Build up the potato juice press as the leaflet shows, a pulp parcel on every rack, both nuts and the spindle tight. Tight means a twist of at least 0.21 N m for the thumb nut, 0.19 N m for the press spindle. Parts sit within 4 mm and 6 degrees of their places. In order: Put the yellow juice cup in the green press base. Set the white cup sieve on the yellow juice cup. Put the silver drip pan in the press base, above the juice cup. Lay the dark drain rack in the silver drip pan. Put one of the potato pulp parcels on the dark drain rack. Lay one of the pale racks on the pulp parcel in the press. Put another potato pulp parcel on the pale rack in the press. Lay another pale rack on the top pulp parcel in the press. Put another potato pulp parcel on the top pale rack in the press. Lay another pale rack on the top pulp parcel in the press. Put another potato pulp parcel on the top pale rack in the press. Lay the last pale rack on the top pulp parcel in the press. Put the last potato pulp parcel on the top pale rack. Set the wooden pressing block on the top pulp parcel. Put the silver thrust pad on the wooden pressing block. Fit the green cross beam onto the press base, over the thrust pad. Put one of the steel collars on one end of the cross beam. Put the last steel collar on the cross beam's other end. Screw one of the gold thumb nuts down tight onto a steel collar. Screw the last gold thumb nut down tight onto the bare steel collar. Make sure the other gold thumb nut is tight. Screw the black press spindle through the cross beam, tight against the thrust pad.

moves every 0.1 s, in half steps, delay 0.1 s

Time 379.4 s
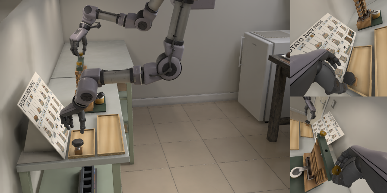C522 R408616710500600501442501419027t515525625i522568625m505567626r489540566l473538559e499572708 L427657557500600500580500440054t515488624i524419625m505419625r489460566l473462559e522591553

R502500499497512500500i500496501
R500502500499564498500t500503499i500501500m500499499
R503502500500598497500t501513497i500498499m500496498r500500499
R500500500499610498500t502523494i499492497m500491496r500500497l500500498
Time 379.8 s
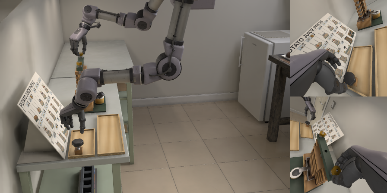C522 R408616710500600500429500430025t515525624i522566625m505563625r489540566l473538559e499572708 L427657557500600500580500440054t515488624i524419625m505419625r489460566l473462559e522591554

R499500498498612501500t503530490i499486496m500486494
R499500498498610501500t504529490i499486496m500486494r500500497l500500497
R499500498501608502500t505528490r500500497
R499500498500610500500t506525491i499488496m500488495l500500498
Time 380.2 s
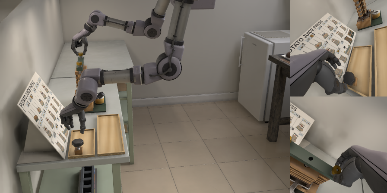C522 R408616710500600499400500501020t513528624i522564625m505562625r489540562l473538556e511581700 L427657557500600500580500440054t515488624i524419625m505419625r489460566l473462559e522591553

R499500498500610500500t505523493i499490497m500490496r500500497l500500498
R496500498502612499500t505520494i499492497m500492497l500500498
R498500497502612499500t504518495r500501497l500501498
R498500497502610499500t504516495i499493498m500493497l500501498
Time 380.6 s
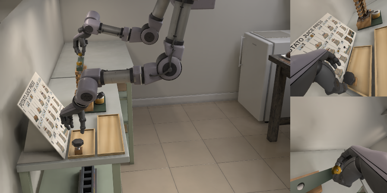C522 R409616710500600499431501572020t514528624i522565625m505562625r489540559l473538554e506585682 L428657557500600500580500440054t515488624i524419625m505419625r489460566l473462559e522591554

R496498498502608499500t504515496r500501498l500501498
R496498498502610499500r500501499
R496498498500612497500t502508498i500496499m500496499
R496498498500612497500t500501500i500501500m500500501r500499501l500500501
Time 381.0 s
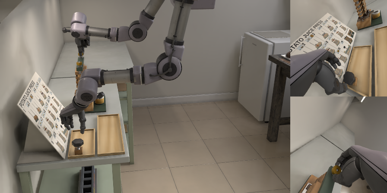C522 R409616710499600499502501600021t514528624i522565625m505562625r488542556l473539552e491579672 L428657557500600500580500440054t515488624i524419625m505419625r489460566l473462559e522591554

R499498498500586497500t501500500m500501500r500499501
R499496498502546499500t501499500i500501500
R500500500500490497500i500501500m500500499
R500502500499436498500t501499500i500501500
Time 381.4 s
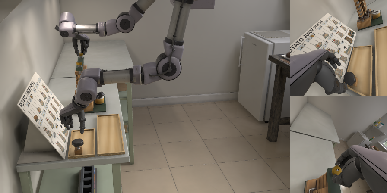C522 R408616710499600500548500588025t513526624i522566625m505565626r488541557l473539553e476568671 L427657557500600500580500440054t515488624i524419625m505419625r489460566l473462559e522591554

R500502500500402500500t501496500i500504500m500504499
R500502500500394500500i500505500m500506499r500499504l500499503
R497500500500392500500t500498500m500507500r500499506l500499505
R500500500501392502500i500501500m500503500r500499506l500499505
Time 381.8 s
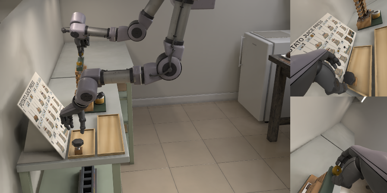C522 R408616710501600499482501598033t515522624i523571625m505570625r489540560l473538555e490579671 L427657556500600500580500440054t515488624i524419625m505419625r489460566l473462559e522591553

R503500500501392502500i500499500m500500501r500500504
R501502502498392501500r500500503l500500502
R498500501498394501500t501500500
R497500500498392501500
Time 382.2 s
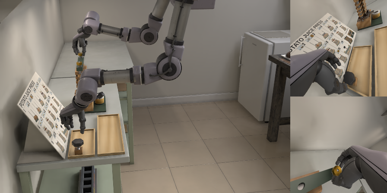C522 R408616710500600500418500557034t514522624i523571625m505571626r489540565l473538559e505585681 L427657557500600500580500440054t515488624i524419625m505419625r489460566l473462559e522591553

R500500500497390500500
R500500500497390500500
R500500500497392500500
R500500500497394500500
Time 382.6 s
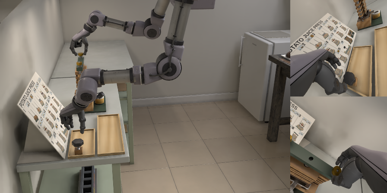C522 R408616710500600502402500481034t515522624i523571625m505571626r489540566l473538559e510581699 L427657557500600500580500440054t515488624i524419625m505419625r489460566l473462559e522591553

R500498500497392500500t500503500i500497500m500496500
R501498502496388498500t500505500i500496500m500494500
R500496500496414498500i500496500m500494500
R499496498494454499500t499500500i500496500m500495500
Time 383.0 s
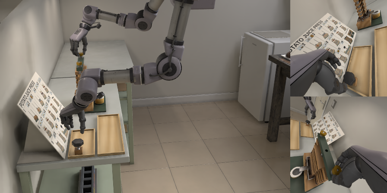C522 R408617710499600501442501418027t516525625i522567625m505566626r489540566l473538559e499572708 L427657557500600500580500440054t515488624i524419625m505419625r489460566l473462559e522591553

Rt499501499i500498500m500499499
Rt500509498i500498499m500497498r500500499
Rt502520495i500494498m500493497r500500497l500500498
Rt502520495i499493498m500492497
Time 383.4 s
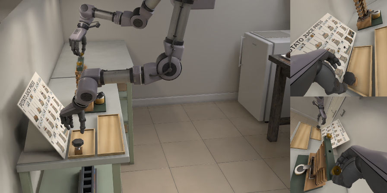C522 R408616710500600499452499413024t514525624i522565625m505563624r489540565l473538559e494569708 L427657557500600500580500440054t515488624i524419625m505419625r489460566l473462559e522591554

Rt502520494i499493498m500492497r500500497l500500497
R499500498500524500500t503524492i499490497m500490496r500500497
R499500498502566499500t504526491i499489497m500489496l500500498
R499500498502598499500t504528490i499488496m500488495r500500497l500500498
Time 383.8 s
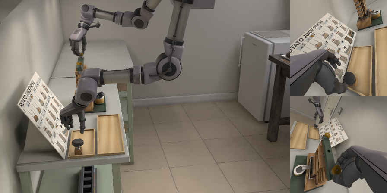C522 R408616710500600500441500419021t514527624i522564625m505562624r489540561l473538556e495569708 L427657557500600500580500440054t515488624i524419625m505419625r489460566l473462559e522591554

R499500498500606500500t504527490m500489495l500500498
R499500498498610501500t503525491i499489496m500490495r500501497l500501498
R499500498500612503500t503523492i499491497m500491496l500501498
R499500498501612502500t503521493m500492496l500501498
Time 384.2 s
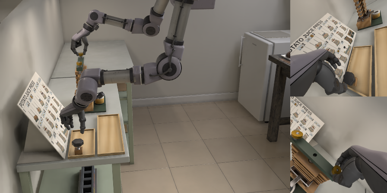C522 R408616710501600500402501482021t514527624i522564624m505562624r488541558l473538553e509579704 L427657557500600500580500440054t515488624i524419625m505419625r489460566l473462559e522591553

R499500498500612500500t503520494i499492498m500492497r500501499l500501498
R499498498500610500500
R499498498503608500500t504519494m500492497r500501499l500501499
R497500500502612499500r500501499
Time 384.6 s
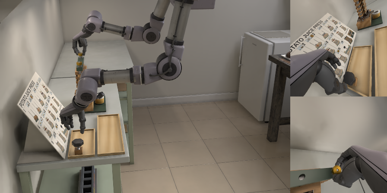C522 R408616710500600499418501557021t514528624i522564625m505562625r488542556l472540551e508585686 L427657557500600500580500440054t515488624i524419625m505419625r489460566l473462559e522591554

R497500500502610499500t503518495i499492498
R497498500502610499500t503519495r500501500
R499498498502610499500
R499498498502610499500t502510498i500496499m500496499
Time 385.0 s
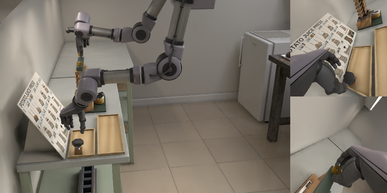C522 R409616710499600499482501598021t514527624i522564625m505562624r488543556l472540551e495581673 L428657557500600500580500440054t515488624i524419625m505419625r489460566l473462559e522591554

R497498500500612497500t500500499i500499500m500499500r500499500
R499498498500588497500t500499500i500501500m500500499
R499498498502544499500m500500499
R502500499502490499500t501500500i500501500m500500499
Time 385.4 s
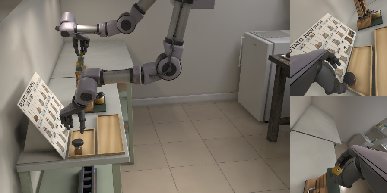C522 R408616710499600500547501588025t513525624i522566625m505565625r488542556l472540551e478569671 L427657557500600500580500440054t515488624i524419625m505419625r489460566l473462559e522591554

R500500500499438498500t501499500i500501500
R500502500499404498500t501496500i500504500m500503500
R500502500500392500500
R500502500501392502500t500498500m500503500
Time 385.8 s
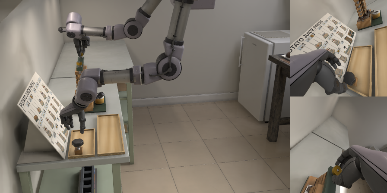C522 R408616710500600499502501600030t515523624i522569625m505567625r488542556l472540551e486576671 L427657557500600500580500440054t515488624i524419625m505419625r489460566l473462559e522591553

R500500500501390502500i500500499
R500500500500390500500i500501500m500502500r500499505l500499504
R498500501498392501500t500501500r500498506
R498500501498392501500r500498506l500499505
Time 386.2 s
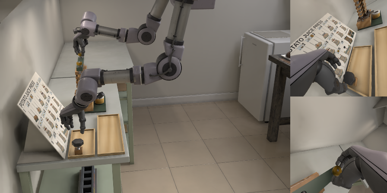C522 R408616710501600500431500572033t515522624i523570625m505570625r488541559l472539553e502584677 L427657557500600500580500440054t515488624i524419625m505419625r489460566l473462559e522591553

R501500502498390501500r500499505l500499504
R500500500497392500500r500500504l500499504
R500500500497392500500m500501500
R500500500497392500500
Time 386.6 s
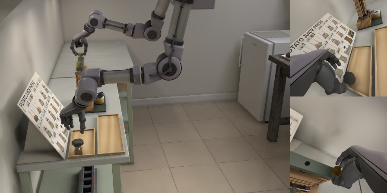C522 R408616710501600501400501502033t515523624i523571625m505570625r489540565l473538558e510583695 L427657557500600500580500440054t515488624i524419625m505419625r489460566l473462559e522591553

R501500502496390501500
R498498501496392501500t500503500i500497500m500497500
R500498500497392500500t500505500i500496500m500496500
R502496499496414498500i500496500m500496500
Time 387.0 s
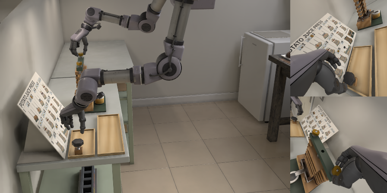C522 R408617710499600501428500431030t515524624i522569625m505569625r489540566l473538559e504574708 L427657557500600500580500440054t515488624i524419625m505419625r489460566l473462559e522591553

R500496497496454498500t500499500i500496500m500496500
R500500500499512498500i500496500m500496500
R498502501499564498500t500504499i500499500m500500499
R501502502499598498500t501515497i500496499m500497499r500500499l500500499
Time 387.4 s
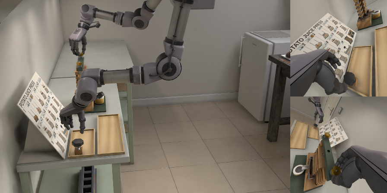C522 R408616710499600500441500419026t515523624i522565625m505564625r489540566l473538559e495570708 L427657557500600500580500440054t515488624i524419625m505419625r489460566l473462559e522591554

R500500500499608498500t502524493i499490497m500493497r500500497l500500497
R499500498498608501500t504529489i499485494m500488495
R498500497500610503500i499484494r500500497l500500498
R499500498501610502500t505529490i499484495m500489496r500500497l500500498
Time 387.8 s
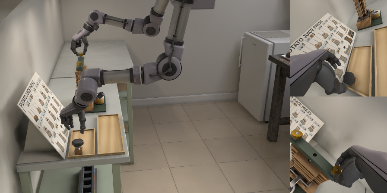C522 R408617710500600500402500482020t513529624i522565625m505562623r489540563l473538556e509579704 L428657557500600500580500440054t515488624i524419625m505419625r489460566l473462559e522591553

R496498498500610500500t506528490l500500498
R497498500500608500500t506527490m500490496r500500497l500500498
R497500500502612499500t506525492i499486496m500492497l500501498
R496500498502610499500t506521493i499489496m500493497r500501497l500501498
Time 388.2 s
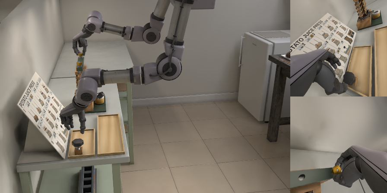C522 R409617710499600499418500557020t513528624i522564625m505562624r489540559l473538554e509585686 L428657557500600500580500440054t515488624i524419625m505419625r489460566l473462559e522591554

R498500497502610499500t506519495i499490497m500494498l500501498
R498498497502608499500t505518495i499491497m500495498l500501498
R496498498500612497500t505517495m500496498r500501499
R496500498500608497500t502508498i500495499m500498499
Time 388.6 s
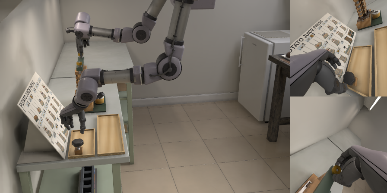C522 R409617710499600499482501598021t514528624i522565625m505562624r488541557l472540551e495582673 L427657557500600500580500440054t515488624i524419625m505419625r489460566l473462559e522591554

R497498500500610497500t500499500i500499500m500499500r500500501l500499501
R499498498502586499500i500501500m500499500r500499501
R499496498502546499500m500500499
R499500498500490497500t501500500i500501500m500500499
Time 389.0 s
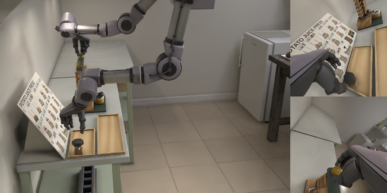C522 R408616710499600500546501589024t513526624i522566625m505564625r488541557l473539552e478569671 L427657557500600500580500440054t515488624i524419625m505419625r489460566l473462559e522591554

R500502500499438498500t501499500i500501500m500500499
R500502500499404498500t501495500i500505500m500504500
R500502500500392500500t501496500m500505501r500499504l500499504
R498500501500392500500t501498500i500503500m500506501r500499506l500499505
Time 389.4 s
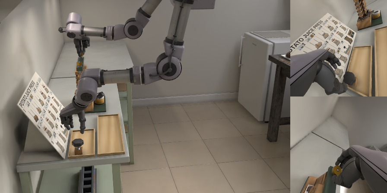C522 R408617710500600499502501600031t514523624i522569626m505567624r488541558l473539552e486576671 L428657556500600500580500440054t515488624i524419625m505419625r489460566l473462559e522591553

R500500500500390500500m500503501r500499506l500499505
R500500500501390502500m500501500r500500504l500500504
R500500500500392503500r500500503
R500500500498390501500
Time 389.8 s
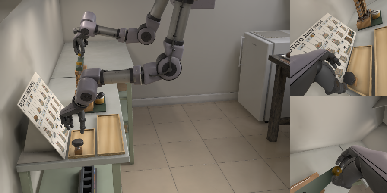C522 R408616710500600500430500572034t515522624i523571626m505571625r489540565l473538559e502584677 L427657556500600500580500440054t515488624i524419625m505419625r489460566l473462559e522591553

R500500500498392501500
R500502500497390500500
R500500500497392500500
R501500502497390500500
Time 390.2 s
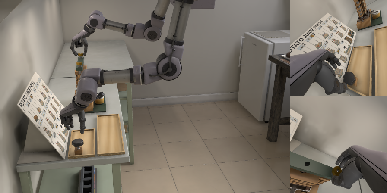C522 R408617710500600501400500501034t515522624i523571626m505571625r489540566l473538559e510583694 L427657556500600500580500440054t515488624i524419625m505419625r489460566l473462559e522591553

R500500500497392500500
R500500500497392500500t500503500i500496500m500497500
R500498500496390498500t500505500i499494500m500496500
R500496500496414498500i499494500m500496500
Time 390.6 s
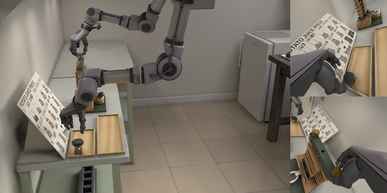C522 R408617710499600502429501430031t515524624i522569626m505570625r489540566l473538559e504575707 L427657557500600500580500440054t515488624i524419625m505419625r489460566l473462559e522591553

R499496498496458498500t500499500i500495500m500496500
Rm500496501
R502500499499498498500t500507499i500497499m500499500
Rt501520495i499492497m500495497r500501498l500500498
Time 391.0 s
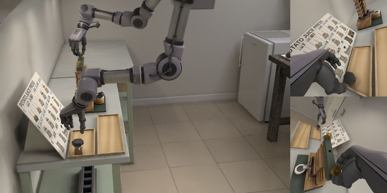C522 R408617710500600500451500413027t515523624i522564626m505565626r489540566l473538559e494569707 L427657557500600500580500440054t515488624i524419625m505419625r489460566l473462559e522591554

Rt503530490i499487495m500490494r500500497
Rt504531489i499484495m500489495r500500497l500500497
R499500498499524498500i499483494r500500497
R499500498500566500500r500500497l500500498
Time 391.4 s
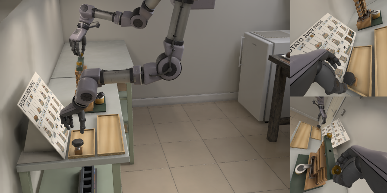C522 R408617710500600500450500413021t514527624i522564625m505562623r489540563l473538557e494569708 L427657557500600500580500440054t515488624i524419625m505419625r489460566l473462559e522591554

R499500498500598500500t505528490i499485495m500492497r500500497l500500498
R499500498498606501500t504525492i499486496m500493498r500500497l500500498
R499500498498610501500t505522493i499487496m500494498r500501497l500501498
R499500498501612502500t504520494i499489496m500495498l500501498
